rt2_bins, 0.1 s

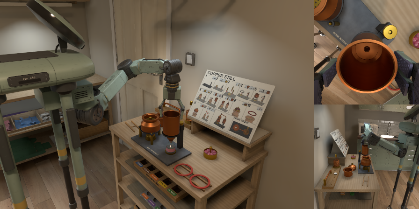R 566 -222 231, 0 0 -100, 72 -69 -1, 88. Base. Camera -121 -1011 715, 56 74 -38, 80 -61 0

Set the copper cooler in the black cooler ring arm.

0 128 128 126 128 128 128 89 128 128 128
